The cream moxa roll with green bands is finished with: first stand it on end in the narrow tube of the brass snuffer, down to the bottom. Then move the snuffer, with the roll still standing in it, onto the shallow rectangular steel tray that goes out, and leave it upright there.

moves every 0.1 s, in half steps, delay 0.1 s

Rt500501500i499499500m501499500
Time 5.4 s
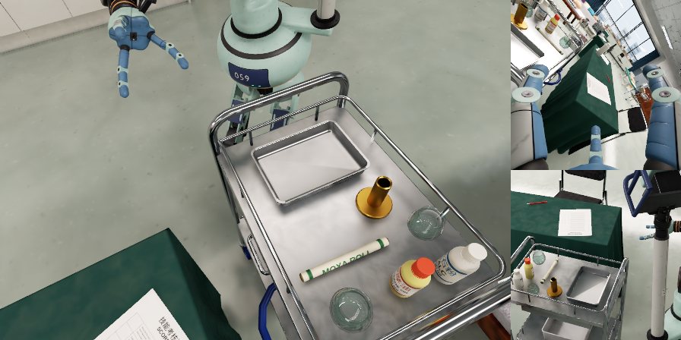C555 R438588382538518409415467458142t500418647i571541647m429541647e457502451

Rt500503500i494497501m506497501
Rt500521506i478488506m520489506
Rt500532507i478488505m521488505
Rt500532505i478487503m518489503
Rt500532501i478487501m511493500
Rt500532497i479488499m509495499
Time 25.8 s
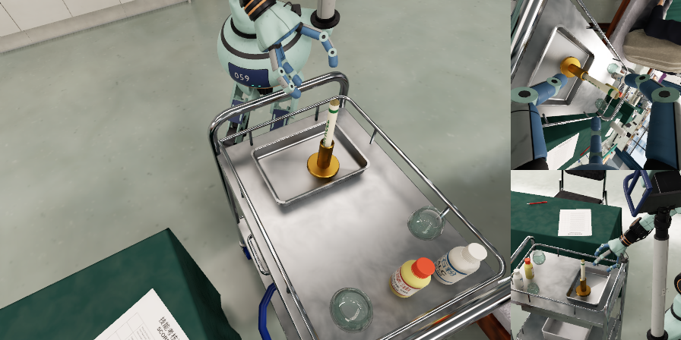C555 R521600378555572457530435430095t500444647i548528647m452528647e484492465

hold
hold
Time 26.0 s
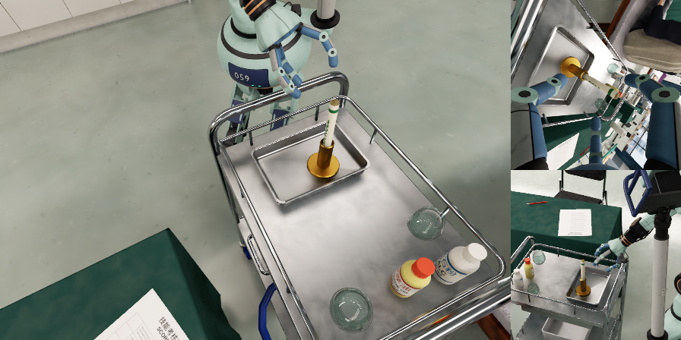C555 R521600378555572457530435430095t500444647i548528647m452528647e484492465

done
